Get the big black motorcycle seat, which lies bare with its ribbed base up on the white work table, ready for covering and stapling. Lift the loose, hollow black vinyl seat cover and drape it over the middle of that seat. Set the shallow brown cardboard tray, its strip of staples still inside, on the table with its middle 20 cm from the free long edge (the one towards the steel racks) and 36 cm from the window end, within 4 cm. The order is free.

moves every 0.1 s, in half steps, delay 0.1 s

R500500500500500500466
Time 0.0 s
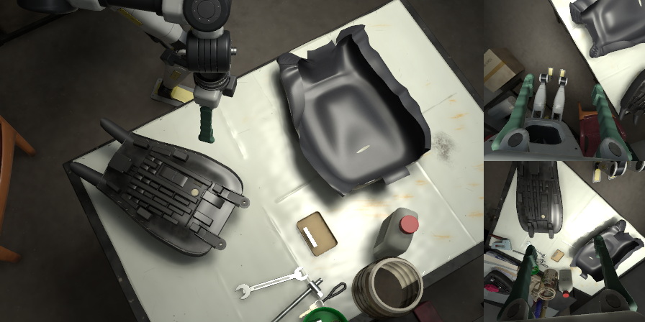C572 R492781368500600500528500596124e424701395 L536785491500600500472500404124e541705563

R504504504500494500500e501496504 L500500503
R512510513501482499500e502488511 L501502504e498494507
R523522525503462497500e503500500 L504502510e497490514
R534536537503442494500e505514485 L504502516e499488520
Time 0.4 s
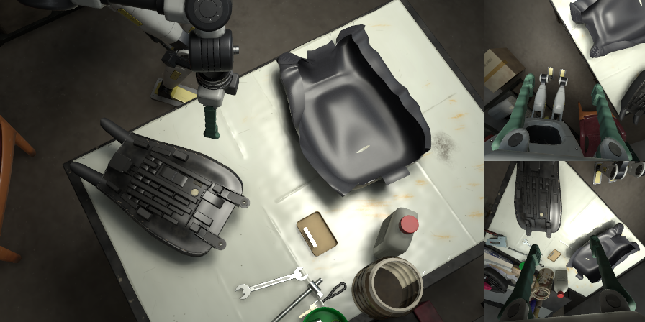C572 R494782370501600501518499598101e425700396 L536786491500600500472500404124e541705564

R544548547503426494500e509520478 L505504520e502490523
R549552553503416492500e513518479 L505504520e503490524
R552554558503412489500 L508506523e505492526
R553552563503410489500 L509504524e503490527
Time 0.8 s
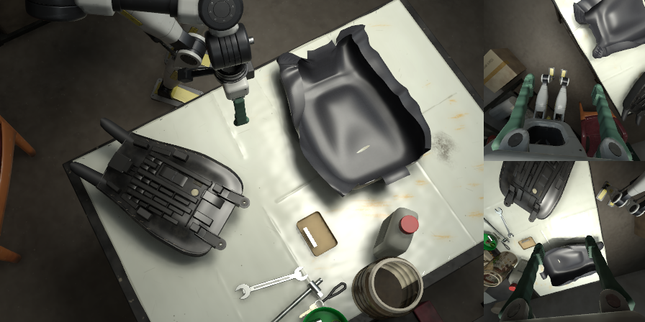C572 R502791379503600503470498595090e428703392 L537786495500600500472500404124e541703569

R553552563502410487500 L508504526e502490528
R555552561500410486500 L506504524e501490527
R555554561500412486500 L505504523e501492524
R557554561499412484500 L508502523e499490525
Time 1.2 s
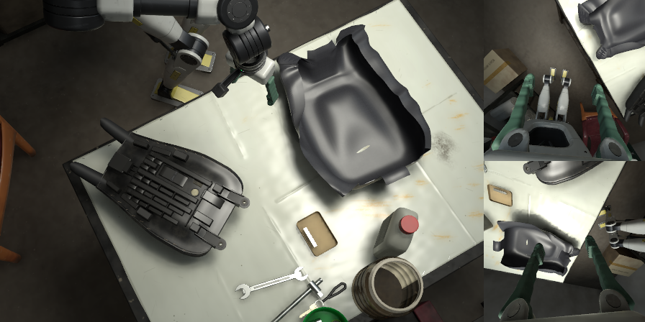C572 R515804394508599509413502548090e435706389 L539788501500600500472500404124e541701574

R557554561498412483500 L509504524e501492524
R556554563499410482500 L508504523
R555554561498410480500 L506506521
R553554557496412479500 L506506521
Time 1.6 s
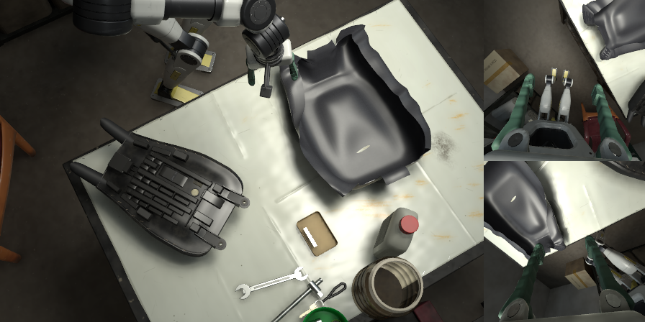C572 R527816407511598514402513484090e447707388 L540788506500600500472500404124e542699580

R553554557494414479500e561524492 L506504524
R555554558492414477500e563542482 L506502524
R555554558494412476500e563548482 L506502524
R556556557494412476500e565548488 L508504523
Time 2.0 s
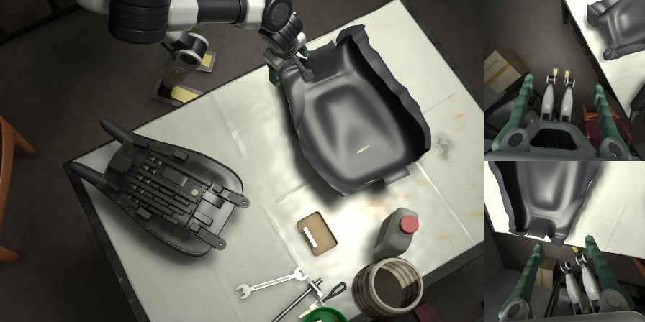C572 R538828421515597518435524427090e462712387 L542789511500600500472500404124e544700585

R559556557492414474500e568554491 L508504523
R560556559490414474500e568560491 L506504524
R560554561488418473500e567564495 L508504529
R559554563490424474500e565572497 L512506536
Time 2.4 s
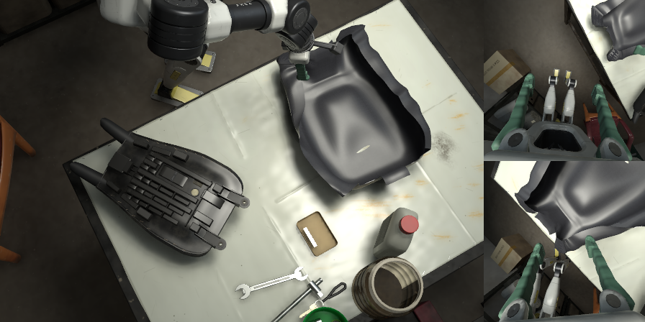C572 R549838432518596523489525404090e477723386 L543790516500600500472500404124e545700590

R557554561492440477500e566572504 L513506540
R556556557493458484500e565574508 L514508542
R545548548496476490500e554570507 L512508533
R531534534e535550505 L506504521
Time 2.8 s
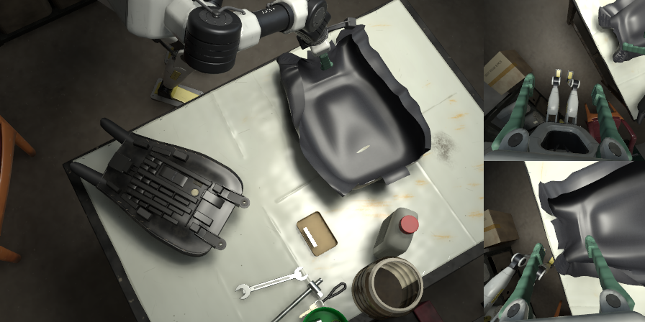C572 R561850445521594526537517408090e492738387 L546791524500600500472500404124e547701598

R519514518 L501500510
hold
R500500500501500499500
hold
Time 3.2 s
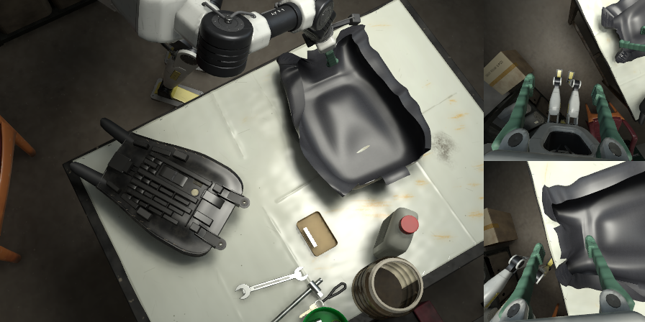C572 R565855450522594526540516410090e498744389 L546792527500600500472500404124e548701601

hold
R500508500
R500518500
R503536503
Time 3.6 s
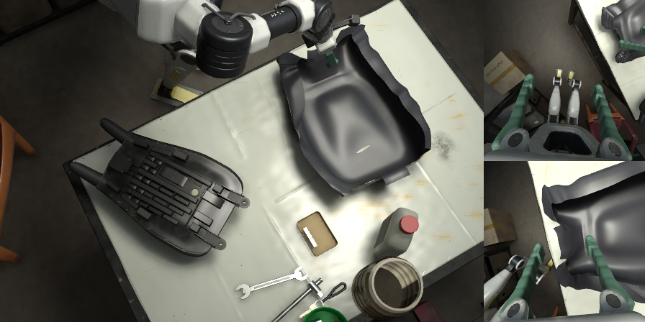C572 R565856450522594527541516410090e497745388 L546792527500600500472500404124e548701600

R506556503
R506568503
R503570506
R503558503e515542505
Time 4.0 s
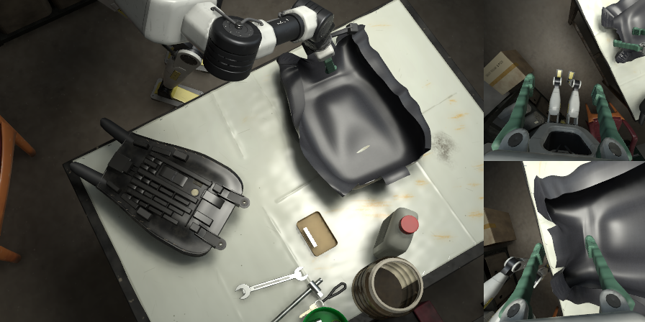C572 R566866451522594527541516410090e501751390 L547792527500600500472500404124e548701600

R500540503e508532500
R501520501
R499508501
hold
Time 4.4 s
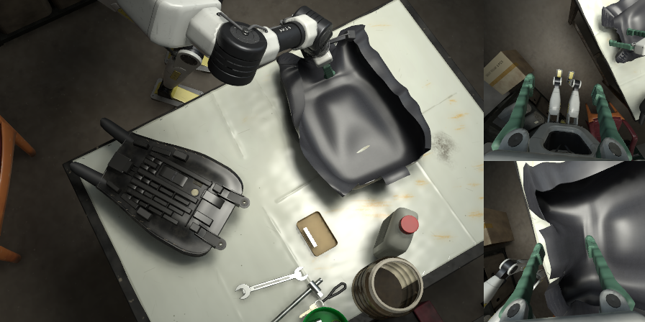C572 R566876451522594527541516410090e504758390 L546792527500600500472500404124e548702600

R500500500500500500460
R500500500500500500460
R500500500500500500460
R500500500500500500460
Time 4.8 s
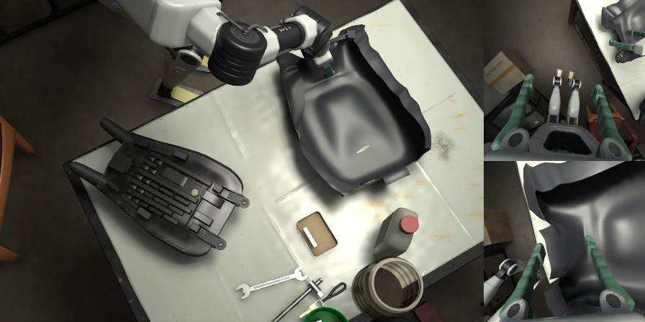C572 R566876451522594527541516410081e504758390 L547792527500600500472500404124e548701600

R500500500500500500460
R500500500500500500460
R500500500500500500460
R500500500500500500467
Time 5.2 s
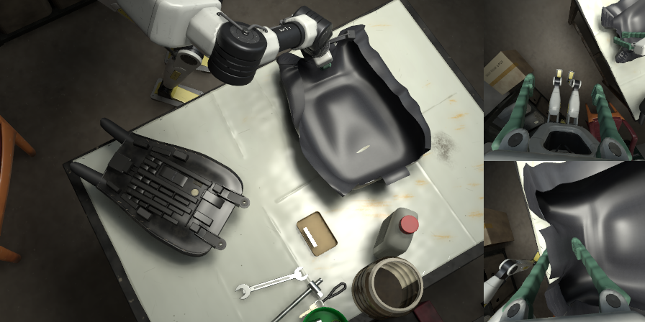C572 R566876451522594527541516410025e504758390 L546792527500600500472500404124e548701600

hold
hold
hold
hold
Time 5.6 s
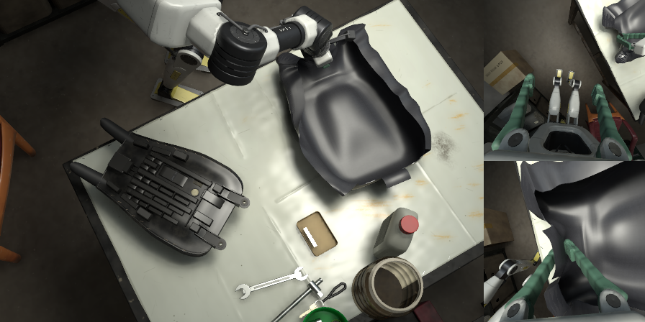C572 R566876451522594526541516410001e504758390 L547792527500600500472500404124e548701600

hold
hold
hold
R502484496
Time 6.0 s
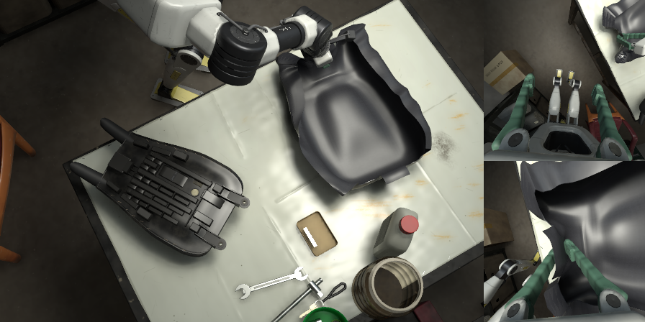C572 R566876451522594526541516410001e504758390 L547792527500600500472500404124e548701600

R506468489
R511446482
R512428475 L500500500
R512416472
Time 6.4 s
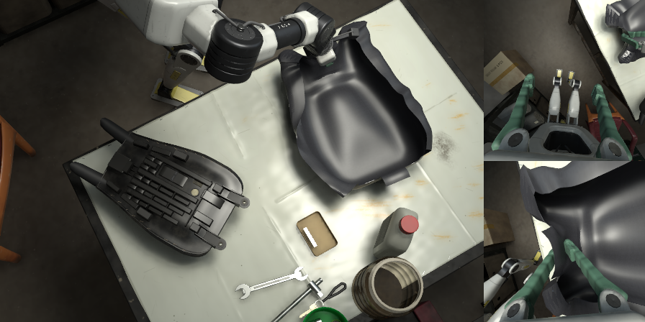C572 R568867448522594527541516410001e502753390 L547792527500600500472500404124e548702600

R511418473e473458492
R509436480
R507458488
R504480493
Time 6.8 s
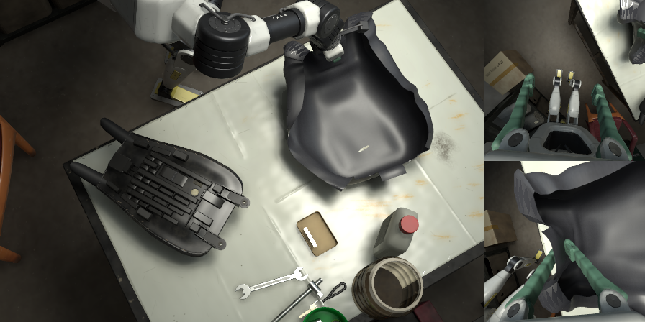C572 R570852443522594527541516410001e496744388 L547792527500600500472500404124e547702600

hold
hold
hold
hold
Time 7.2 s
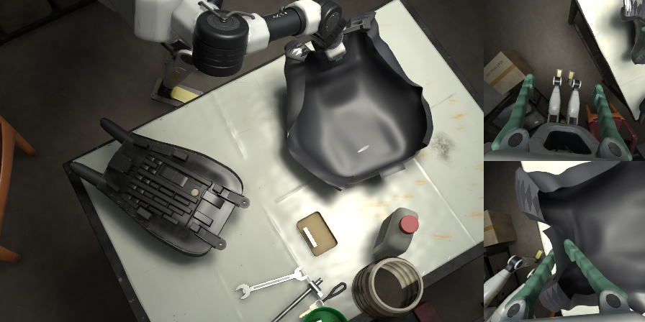C572 R570850443522594526541516410001e496743388 L547792527500600500472500404124e547702600

hold
hold
hold
hold
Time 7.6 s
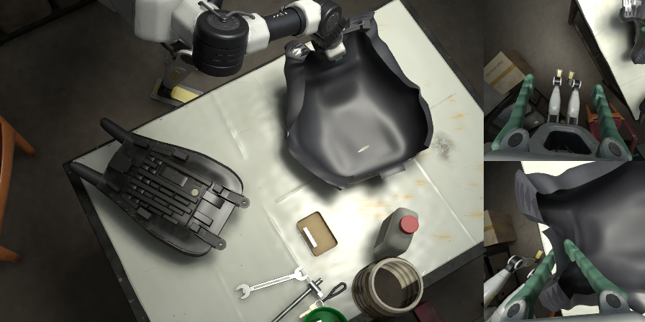C572 R570850443522594526541516410001e496743388 L547792527500600500472500404124e547702600

hold
hold
hold
hold
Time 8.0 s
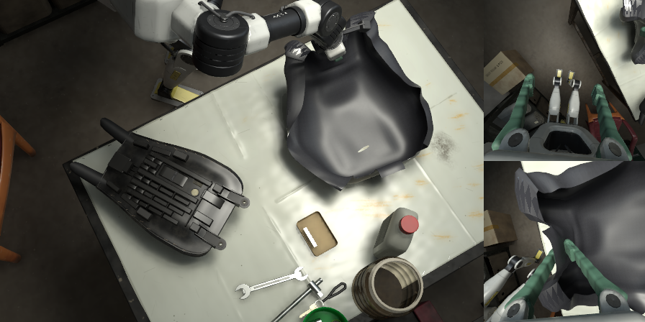C572 R570850443522594527541516410001e496743388 L547792527500600500472500404124e547702600

hold
R500498500
R500492497500502500500
R503482494500506500500
R503466489500510500500
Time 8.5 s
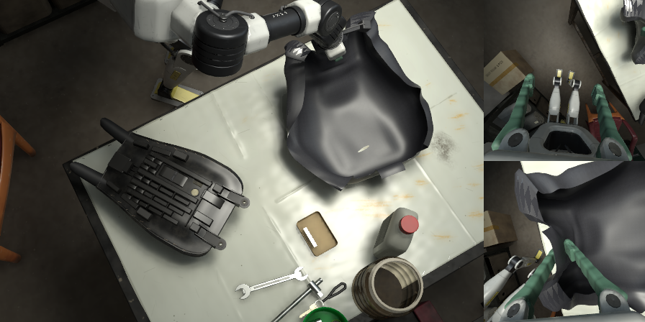C572 R570849442522594526540516410001e495742388 L547792527500600500472500404124e547702600

R505450485501514501500
R509434478501520501500
R515420472501524501500e475468496
R517408468501528501500e473464498
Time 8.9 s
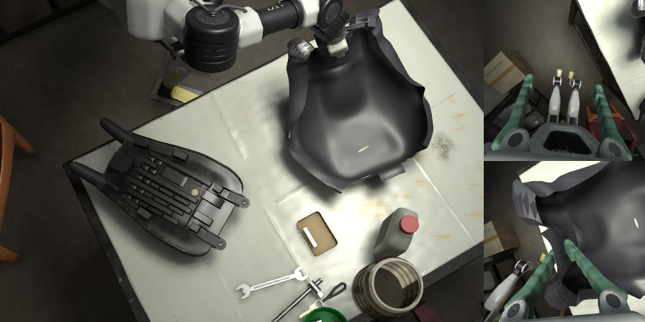C572 R572838438525594524528517405001e492737387 L547792527500600500472500404124e547702600

R517400465503530500500e472458502
R514398465501532499500e472456505
R508402462501532501500e472460505
R503408456503532500500
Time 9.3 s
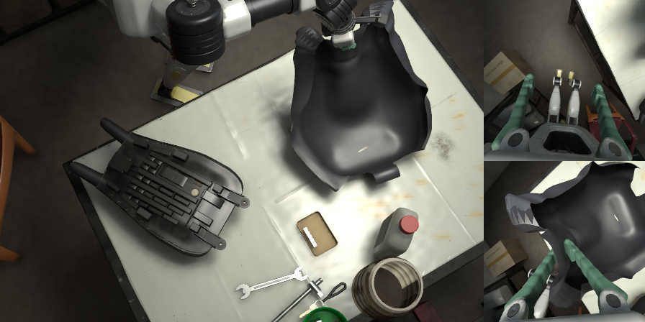C572 R575816431530593519506518402001e485729387 L547792527500600500472500404124e548702600

R499416449503534500500
R492426447503536500500
R489432447504536499500
R483440444504538499500
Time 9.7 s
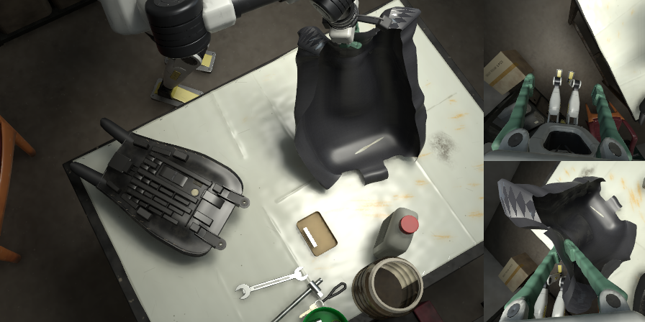C572 R574799420535593514481521404001e478722387 L547792527500600500472500404124e548702600

R478444438503538497500
R477446437503538497500e462494489
R477448437504538499500
R478448438504538499500
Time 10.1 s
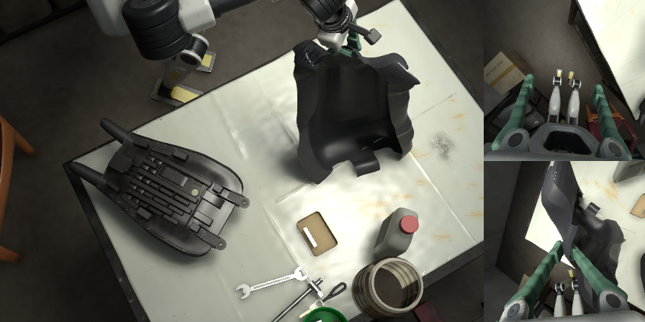C572 R570786407540591506455525414001e469719384 L547792527500600500472500404124e548702600

R477446440503538497500e464470506
R475444441503538497500e463464513
R475444441503540497500e465462519
R474450437503540497500e471466519
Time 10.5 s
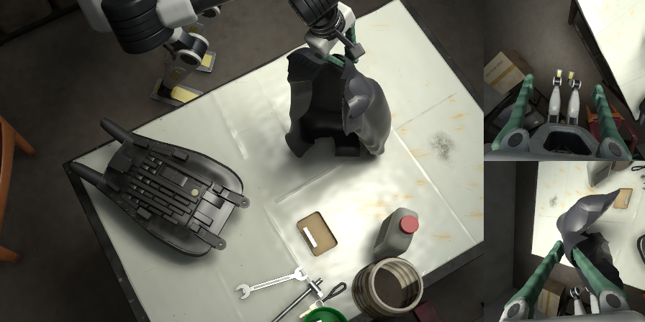C572 R565775394543590498434530431001e461715385 L547792527500600500472500404124e548701600

R474452434503538497500e471466519
R471460428503538497500e471470519
R470468421502540496500e470476515
R467476415500540494500e474490505
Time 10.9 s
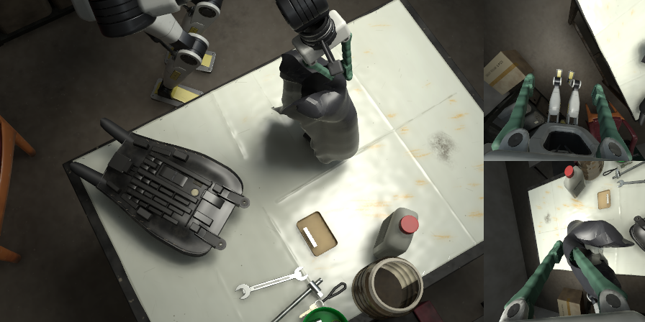C572 R559766379543590488418533454001e454708388 L547792527500600500472500404124e548701600

R463482411500538494500e476492503
R462488407500538494500e474492505
R461490405500538494500
R458490402499540496500
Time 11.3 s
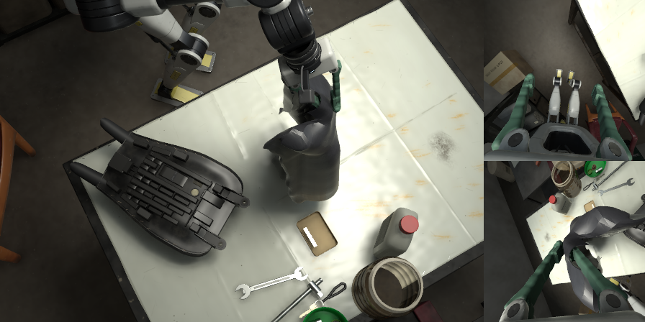C572 R551762359542588477410538480001e448706389 L547792527500600500472500404124e548702600

R457488398497540494500e489492505
R457488398497538494500e491492505
R454488401497538494500
R454490406499538496500
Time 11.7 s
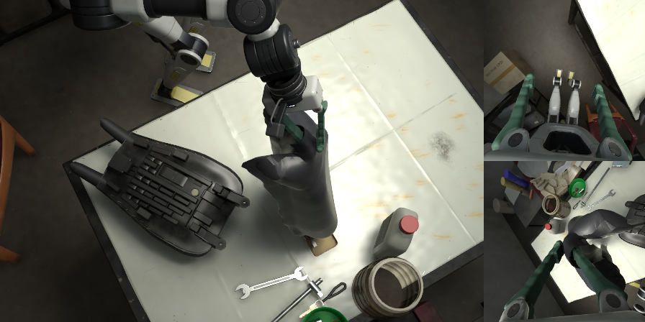C572 R542760337537586466409542506001e446705389 L547792527500600500472500404124e548701600

R453494412499536496500
R449498430499532496500
R439500450500528497500e480494502
R430504472500522500500e463492504
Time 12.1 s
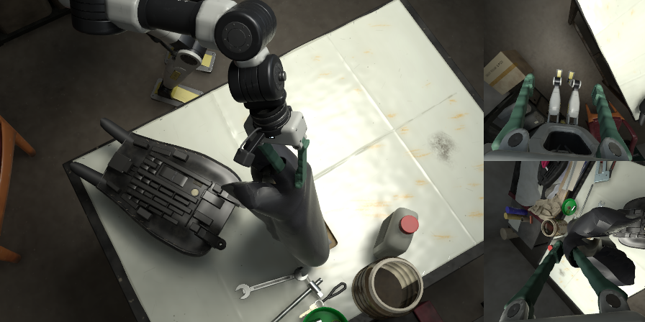C572 R531759320530585458415544528001e446707388 L547792527500600500472500404124e548701600

R421508495500514503500e446492507
R412514517500508506500e427486516
R403516534503504506500e413486521
R399518545504502507500e409488525
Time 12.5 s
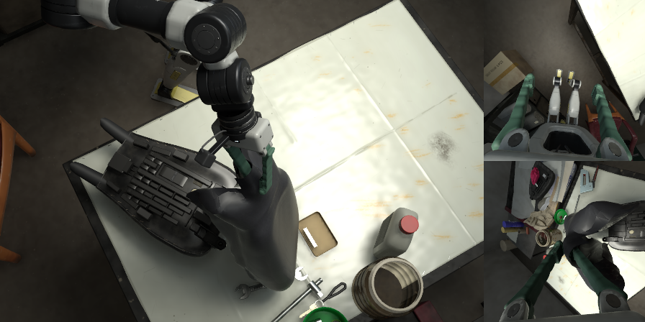C572 R513762320525586455417543536001e434705390 L547792527500600500472500404124e548701600

R398520546504500507500e411492528
R398520546504500507500e417490537
R398522543505500509500e421494541
R401524543504500510500e425502534
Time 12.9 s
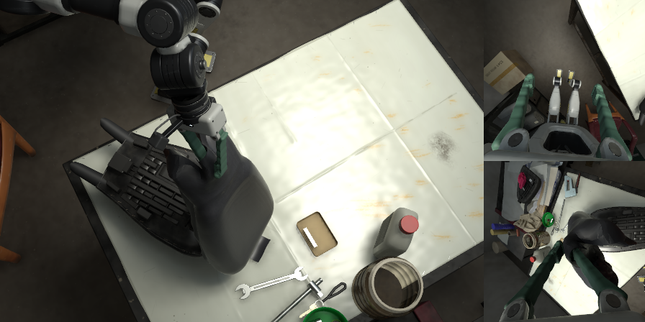C572 R491766330521588457416539537001e413703396 L547792527500600500472500404124e548701600

R404530543505500511500e428512526
R407540541507502510500e434518523
R410546538507502510500e440518526
R411552539507500513500e449502542
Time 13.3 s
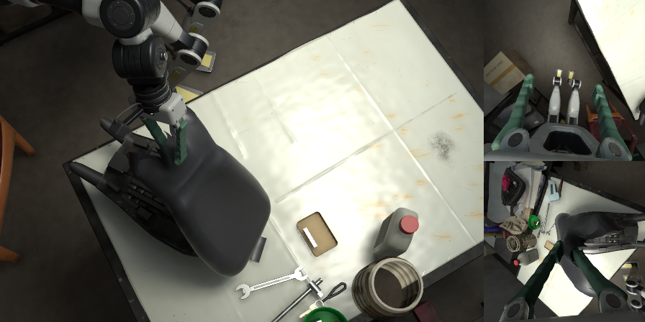C572 R471774339516590459414532539001e396706402 L547792527500600500472500404124e548701600

R412556541507500513500e453498544
R414558542507500513500
R415560541507500513500
R414564540508500514500
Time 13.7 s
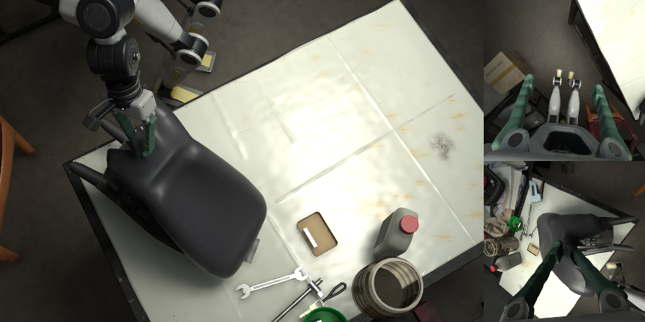C572 R454784346509592462411525539001e384709410 L547792527500600500472500404124e548701600

R414564540508500514500
R418564538507500513500
R424564536507500513500
R432566533505502511500
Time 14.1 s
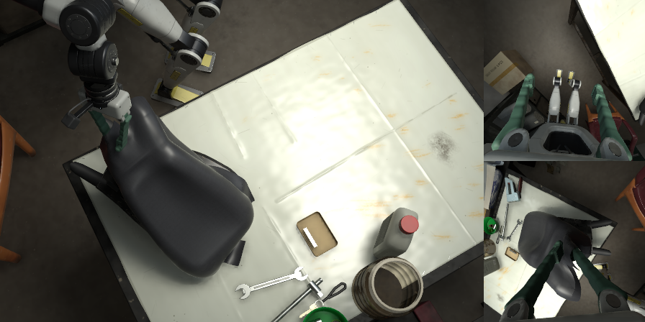C572 R436799354500594466409515540001e374714416 L547792527500600500472500404124e548701600

R440570529505502511500
R445574524505500511500
R450574520504500510500
R453572520504500510500
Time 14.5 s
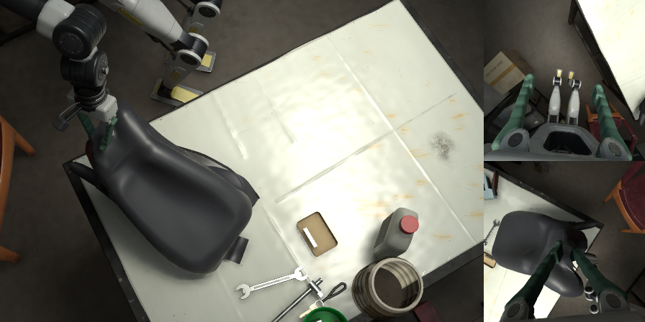C572 R423814361493595470409506541001e368720419 L547792527500600500472500404124e548701600

R455572523504500510500
R458572520504500510500
R458570517504500510500e489534485
R458564517504500507500e489534488
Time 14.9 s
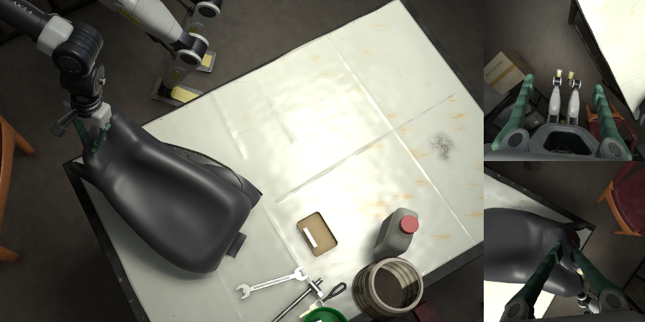C572 R412832365486595472409498541001e366725417 L547792527500600500472500404124e548701600

R461558517504500507500e490526490
R468548516
R477540513503500506500
R483526508
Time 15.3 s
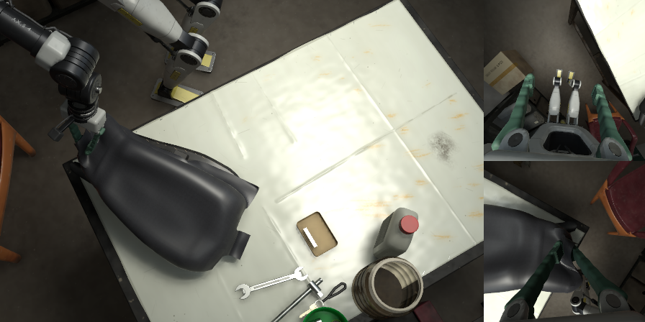C572 R404844368482595474409494540001e363732415 L547792527500600500472500404124e548701600

R490516504500500503500
R496508501
R499502501
hold
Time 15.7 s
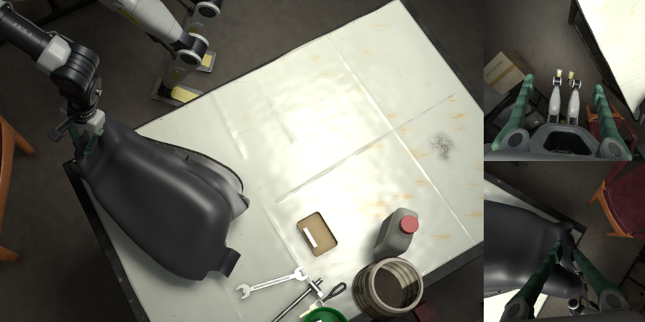C572 R403847369480595475409492540001e363733414 L547792527500600500472500404124e548701600

hold
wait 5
R500500508504502502500
R502498520510506502500
R503498535516510502500
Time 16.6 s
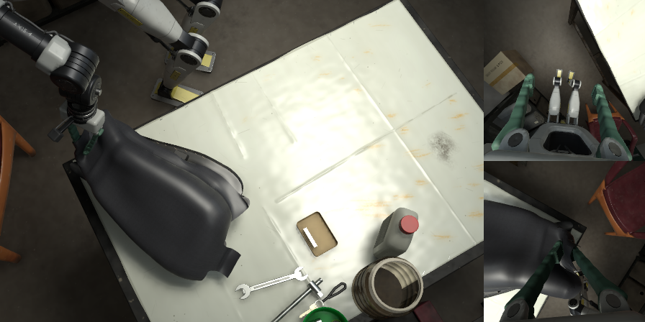C572 R402847370480595476409491541001e364733413 L547792527500600500472500404124e548701600

R503496550521512502500e526474484
R505496558525512504500e533464483
R505496558525512504500e530470483
R504498545518510502500
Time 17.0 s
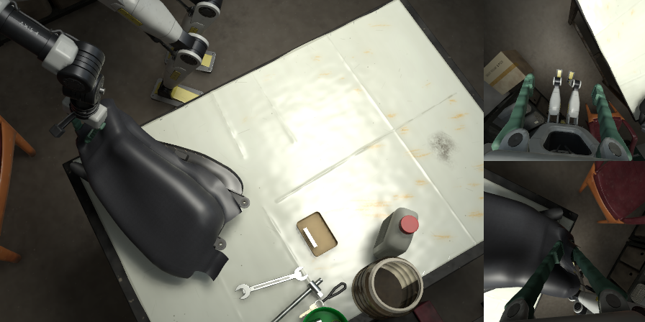C572 R403847378478597488412485546001e369728410 L547792527500600500472500404124e548701600

R502498528513506502500
R500500514508504500500
hold
hold
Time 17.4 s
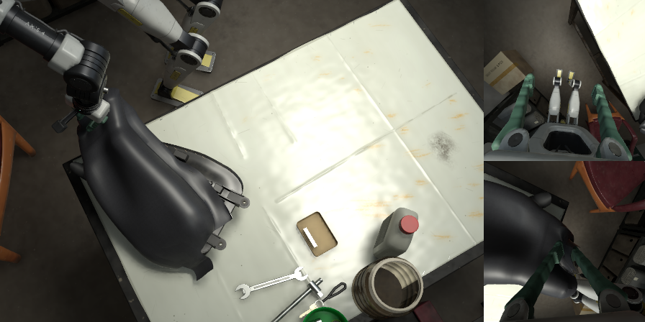C572 R404846386476597502416478549001e371726408 L547792527500600500472500404124e548702600

hold
hold
hold
hold
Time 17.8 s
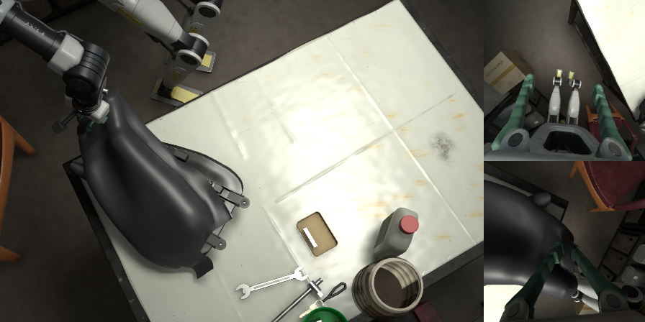C572 R404846386476597502416478549001e371726408 L547792527500600500472500404124e548702600

hold
hold
hold
hold
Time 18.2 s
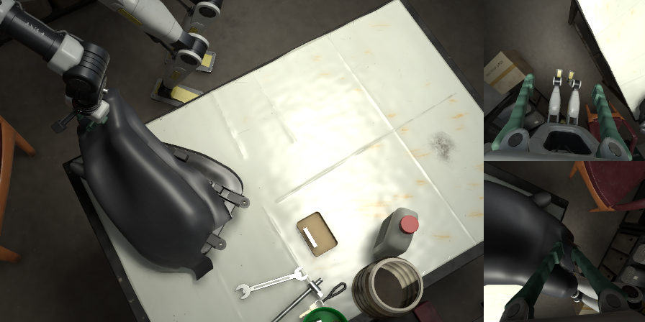C572 R404846386476597502416478549001e371726408 L547792527500600500472500404124e548702600

hold
hold
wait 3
R504492496499498499500
R509482489496498498500
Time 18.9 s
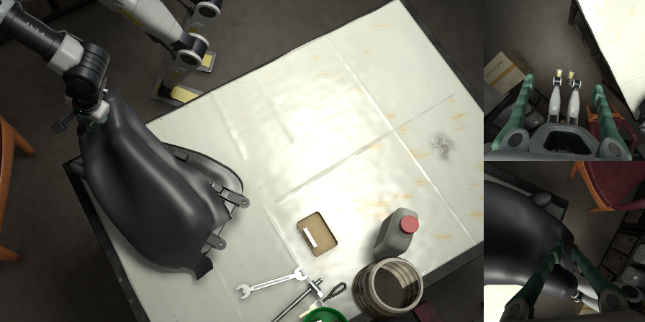C572 R404846386476597502416478549001e371726408 L547792527500600500472500404124e548702600

R518466478492498497500
R527450467489496494500
R536436453486494491500
R543426443482494489500
